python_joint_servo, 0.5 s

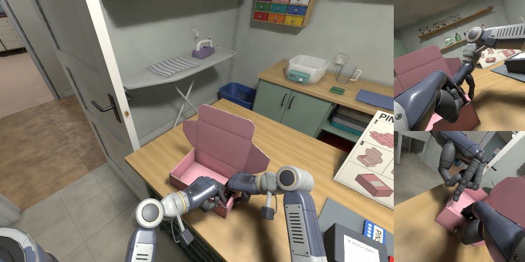R joints -5 23 -5 90 38 -90 -54, 470 -23 893, 3 9 -100, 31 95 9, 3, tips 18 40 122, 22 59 125, 4 59 124, -12 60 121, -27 60 109. L joints 57 -20 -51 117 49 -63 -50, 423 15 957, 31 -56 -77, -71 40 -58, 0, tips 21 -44 80, 17 -46 124, 6 -44 74, -10 -40 66, -23 -39 60. Torso joints 617. Base. Head 14 40. Camera 114 20 1487, 74 18 -65, 24 -97 0
right.servo_j([-0.094, 0.401, -0.081, 1.576, 0.668, -1.566, -0.938])
right.gripper.move(0.003)
right.move_thumb(0.018, 0.040, 0.122)
right.move_index(0.022, 0.059, 0.125)
right.move_middle(0.004, 0.059, 0.124)
right.move_ring(-0.012, 0.060, 0.121)
right.move_little(-0.027, 0.060, 0.109)
left.servo_j([0.997, -0.350, -0.886, 2.038, 0.854, -1.104, -0.866])
left.gripper.move(0.000)
left.move_thumb(0.021, -0.044, 0.080)
left.move_index(0.017, -0.046, 0.124)
left.move_middle(0.006, -0.044, 0.074)
left.move_ring(-0.010, -0.040, 0.066)
left.move_little(-0.023, -0.039, 0.060)
torso.move(0.617)
base.move(0.000, 0.000, 0.000)
head.move(0.244, 0.702)

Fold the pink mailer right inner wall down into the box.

right.servo_j([-0.094, 0.397, -0.082, 1.574, 0.665, -1.563, -0.938])
right.gripper.move(0.000)
right.move_thumb(0.020, 0.068, 0.108)
right.move_index(0.021, 0.044, 0.118)
right.move_middle(0.005, 0.050, 0.120)
right.move_ring(-0.012, 0.058, 0.120)
right.move_little(-0.027, 0.058, 0.109)
left.servo_j([0.989, -0.341, -0.939, 1.997, 0.831, -1.034, -0.854])
left.move_thumb(0.021, -0.045, 0.081)
left.move_index(0.017, -0.048, 0.124)
left.move_middle(0.006, -0.044, 0.075)
